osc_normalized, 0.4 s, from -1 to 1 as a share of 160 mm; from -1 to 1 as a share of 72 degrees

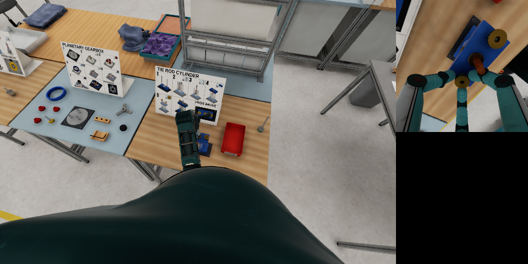R 504 141 961, 0 0 -100, -100 -4 0, 27, tips 0 -22 151, 19 11 152, -18 11 151. Base. Camera 95 14 1720, 48 11 -87, 21 -98 0

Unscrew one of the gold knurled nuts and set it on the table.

[0.000, 0.001, -0.010, 0.000, 0.004, -0.609, 0.61, 0.000, -0.008, 0.008, 0.004, 0.007, 0.000, -0.006, 0.000, 0.003, 0.000, 0.000, 0.000]
